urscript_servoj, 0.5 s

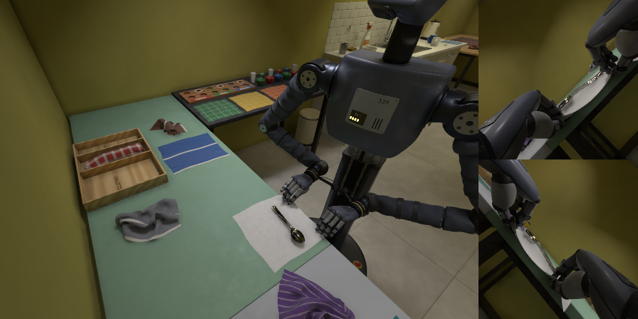R joints 0 37 -95 108 -85 -97 97, 254 -135 6, 72 -20 -66, 69 12 71, 0, tips 19 42 124, 21 57 126, 4 56 125, -12 57 122, -28 96 107. L joints 0 36 -84 109 -89 -62 98, 295 26 10, 71 -19 -68, -59 37 -72, 0, tips 16 -46 124, 21 -57 126, 4 -53 125, -12 -49 122, -27 -51 109. Torso joints 758. Base. Camera 890 148 732, -59 -53 -61, -68 74 2
servoj([-0.0059, 0.6534, -1.6555, 1.8915, -1.4783, -1.7011, 1.6986]) # right
rq_move(255) # right
set_thumb([0.019, 0.042, 0.124]) # right
set_index([0.021, 0.057, 0.126]) # right
set_middle([0.004, 0.056, 0.125]) # right
set_ring([-0.012, 0.057, 0.122]) # right
set_little([-0.028, 0.096, 0.107]) # right
servoj([-0.0024, 0.6322, -1.4715, 1.8972, -1.5552, -1.0786, 1.7111]) # left
rq_move(255) # left
set_thumb([0.016, -0.046, 0.124]) # left
set_index([0.021, -0.057, 0.126]) # left
set_middle([0.004, -0.053, 0.125]) # left
set_ring([-0.012, -0.049, 0.122]) # left
set_little([-0.027, -0.051, 0.109]) # left
set_torso([0.758])
set_base([0.000, 0.000, 0.0000])

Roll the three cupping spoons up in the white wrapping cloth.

servoj([-0.0109, 0.6592, -1.6576, 1.9097, -1.4858, -1.7057, 1.6862]) # right
set_thumb([0.015, 0.046, 0.124]) # right
set_index([0.021, 0.048, 0.125]) # right
set_middle([0.004, 0.050, 0.125]) # right
set_ring([-0.012, 0.047, 0.122]) # right
set_little([-0.028, 0.080, 0.109]) # right
set_thumb([0.017, -0.060, 0.118]) # left
set_index([0.020, -0.045, 0.122]) # left
set_middle([0.004, -0.050, 0.123]) # left
set_little([-0.028, -0.052, 0.109]) # left
set_base([0.000, 0.000, -0.0005])
